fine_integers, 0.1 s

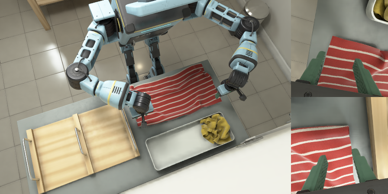R 537 -219 78, 0 0 -100, 0 -100 0, 44. L 578 245 80, 0 0 -100, 5 -100 0, 50. Base. Camera 829 -350 1205, -32 16 -94, 35 94 4
53698,-21918,7819,31410,77,53,4378,57803,24496,7962,31380,780,-57,5041,0,0,0

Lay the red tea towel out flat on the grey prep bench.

53602,-21917,7154,31418,59,78,4378,57815,24509,7968,31378,781,-57,5041,-8,2,0
